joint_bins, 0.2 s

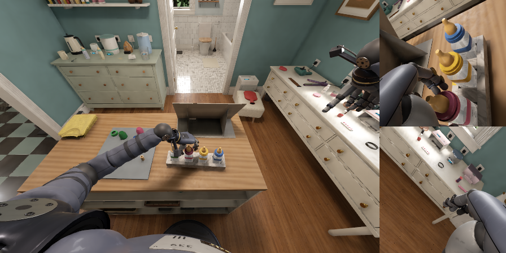R joints 103 56 -92 83 59 -100 85, 603 -452 406, 0 -1 -100, 43 -90 0, 96, tips 15 -12 123, 21 106 124, 4 106 125, -13 107 122, -28 104 102. L joints 29 37 -46 110 49 -64 -3, 478 96 121, 1 -1 -100, -62 79 -1, 55, tips 15 -11 124, 24 -81 125, 6 -81 125, -10 -40 61, -22 -40 54. Torso joints 845. Base. Camera 127 17 706, 66 14 -74, 20 -98 0

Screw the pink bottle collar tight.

128 128 128 129 128 128 129 255 128 128 128 128 128 128 128 128 128 128 128 128 128 128 128 109 112 136 144 59 101 205 147 128 128 128 128 128 128 128 128 128 128 128 128 128 128 128 128 128 128 128
